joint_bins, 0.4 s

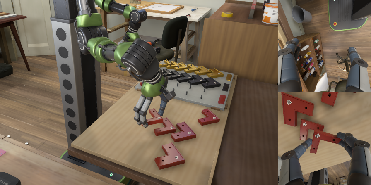R joints 35 14 90 41 -108 89, 491 -424 969, 0 -1 -100, -38 -92 0, 67, tips 0 -42 145, 12 40 147, -12 45 147. L joints -11 -51 133 1 -106 -3, 136 202 917, 26 -10 -96, -94 22 -27, 126, tips 0 75 145, 12 -74 147, -12 -74 147. Torso joints 762. Base. Camera 713 -1052 1420, -35 81 -48, 91 41 3

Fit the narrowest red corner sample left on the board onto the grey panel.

97 92 172 128 143 158 106 128 128 128 128 128 128 128 128 128 128 128 128 128 128 128 255 128 128 128 128 128 128 128 128 128 128 128 128 128
